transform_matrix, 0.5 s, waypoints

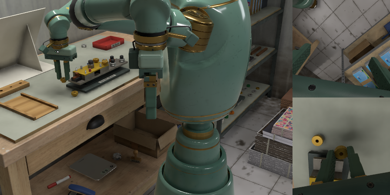R 524 -29 80, 0 0 -100, 97 -26 0, 23. L 184 578 276, 0 0 -100, 0 100 0, 110. Base. Camera 181 1317 638, 2 -90 -43, -100 -1 -1
right matrix: 0.257 0.966 -0.003 0.524 0.966 -0.257 0.000 -0.029 -0.001 -0.002 -1.000 0.080; gripper: 0.023
left matrix: -1.000 0.000 -0.001 0.184 0.000 1.000 0.000 0.578 0.001 0.000 -1.000 0.276; gripper: 0.110
base: 0.000 0.000 0.000

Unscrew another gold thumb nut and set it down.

right matrix: 0.569 0.822 -0.006 0.524 0.822 -0.569 0.002 -0.029 -0.002 -0.006 -1.000 0.034; gripper: 0.013
left matrix: -1.000 0.000 -0.001 0.184 0.000 1.000 0.000 0.577 0.001 0.000 -1.000 0.276
base: 0.000 0.000 0.001
